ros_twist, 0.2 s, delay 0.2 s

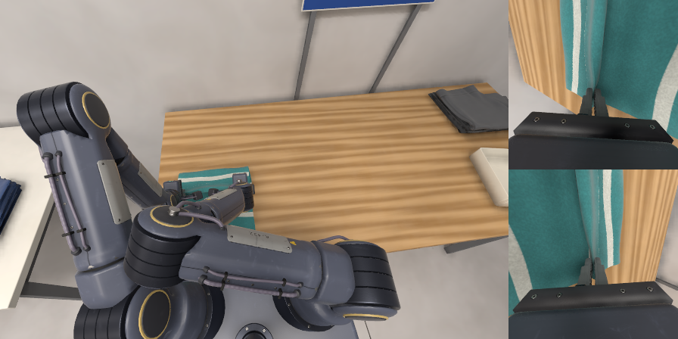R 437 -15 28, 58 -2 -81, 81 -3 58, 5. L 440 205 27, 58 -2 -81, -81 3 -58, 4. Base. Head -8 58. Camera 41 -8 778, 52 -7 -85, -14 -99 0

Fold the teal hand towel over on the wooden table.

right_twist: {linear: {x: 0.006, y: 0.002, z: 0.015}, angular: {x: 0.03, y: 0.20, z: 0.04}}
right_gripper: {position: 0.012}
left_twist: {linear: {x: 0.004, y: 0.000, z: 0.016}, angular: {x: 0.02, y: 0.20, z: 0.00}}
left_gripper: {position: 0.044}
cmd_vel: {linear: {x: 0.000, y: 0.000}, angular: {z: 0.00}}
head: {pan: 0.00, tilt: 0.00}
